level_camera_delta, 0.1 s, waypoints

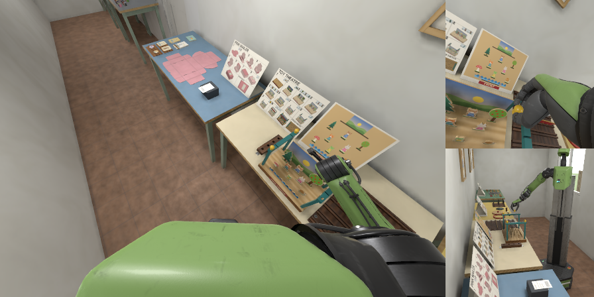R 440 592 231, 11 99 5, 94 -12 31, 15, tips 15 31 124, 24 60 124, 7 62 125, -10 44 56. Base. Camera 1680, 0 86 51, 100 0 0

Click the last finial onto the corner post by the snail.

R500500502500499501486t501516494i499495498m499489495r500500500 B453500500
